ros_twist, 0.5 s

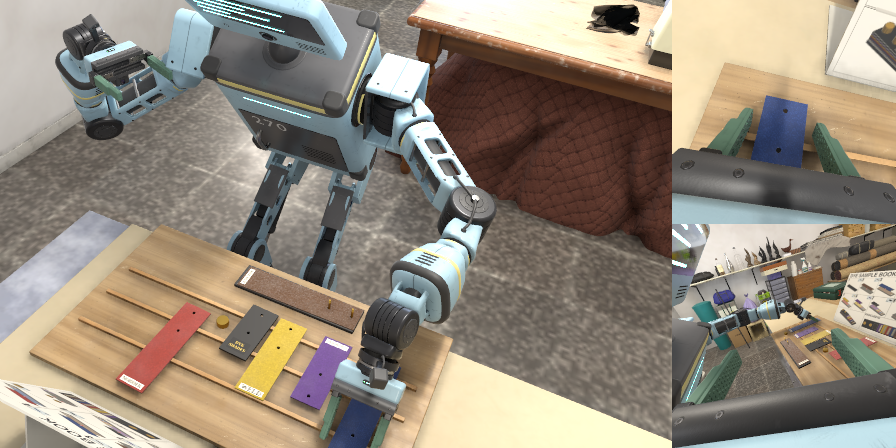R 381 -208 1080, 34 94 -7, 94 -34 -4, 110. L 769 432 792, 70 -2 -72, -2 -100 0, 74. Camera 1271 534 1723, -71 -23 -67, -38 92 8

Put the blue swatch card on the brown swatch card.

right_twist: {linear: {x: 0.000, y: 0.000, z: 0.000}, angular: {x: 0.00, y: 0.00, z: 0.00}}
right_gripper: {position: 0.110}
left_twist: {linear: {x: 0.000, y: 0.000, z: -0.010}, angular: {x: 0.00, y: 0.00, z: 0.00}}
left_gripper: {position: 0.074}
